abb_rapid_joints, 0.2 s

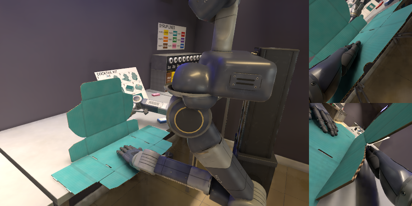R joints 52 40 -59 72 95 -76 -78, 515 -154 871, 12 43 -89, 24 86 45, 29, tips 55 104 74, 27 143 97, 4 154 102, -18 145 97, -40 122 85. L joints 12 -33 -22 122 -148 48 125, 321 14 833, 26 -25 -93, -67 64 -36, 30, tips 56 -104 74, 27 -144 97, 4 -154 102, -18 -145 98, -40 -123 85. Torso joints 580. Base. Camera 10 665 1368, 32 -90 -31, -94 -35 4
T_ROB_R: MoveAbsJ [52.4,40.0,-58.7,72.1,94.7,-76.2,-77.7], vmax, fine, tool0;
T_ROB_R: g_MoveTo 29.1;
T_ROB_R: Set_thumb [55.0,104.2,74.5];
T_ROB_R: Set_index [27.2,143.2,97.1];
T_ROB_R: Set_middle [4.1,153.5,102.0];
T_ROB_R: Set_ring [-17.8,144.8,96.9];
T_ROB_R: Set_little [-39.8,122.3,85.2];
T_ROB_L: MoveAbsJ [11.7,-33.4,-21.7,122.4,-147.7,47.9,125.4], vmax, fine, tool0;
T_ROB_L: g_MoveTo 29.7;
T_ROB_L: Set_thumb [55.7,-103.9,74.0];
T_ROB_L: Set_index [26.8,-143.5,97.2];
T_ROB_L: Set_middle [4.3,-153.7,101.7];
T_ROB_L: Set_ring [-17.7,-145.1,97.5];
T_ROB_L: Set_little [-40.3,-122.9,84.9];
Set_torso [580.4];
Set_base [0.0,0.0,0.0];

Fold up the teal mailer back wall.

T_ROB_R: MoveAbsJ [52.9,41.1,-57.8,69.2,95.3,-78.1,-80.0], vmax, fine, tool0;
T_ROB_R: g_MoveTo 29.0;
T_ROB_R: Set_thumb [54.6,104.3,74.5];
T_ROB_R: Set_index [27.8,143.8,96.3];
T_ROB_R: Set_middle [4.5,153.3,102.2];
T_ROB_R: Set_ring [-17.8,145.2,96.6];
T_ROB_L: MoveAbsJ [12.7,-32.6,-22.9,121.8,-150.8,49.8,127.8], vmax, fine, tool0;
T_ROB_L: g_MoveTo 14.9;
T_ROB_L: Set_thumb [55.8,-104.6,74.4];
T_ROB_L: Set_index [26.8,-142.5,97.2];
T_ROB_L: Set_middle [3.4,-142.8,112.5];
T_ROB_L: Set_ring [-17.0,-143.0,99.4];
T_ROB_L: Set_little [-40.2,-123.0,84.8];
